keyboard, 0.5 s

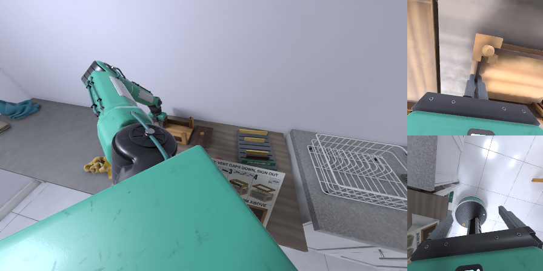R 495 458 -160, 0 100 0, 21 0 -98, 110. L -315 701 722, -1 100 0, 97 0 -26, 5. Base. Head 58 48. Camera 751, 0 75 67, 100 0 0

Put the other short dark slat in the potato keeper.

L> r5 z19
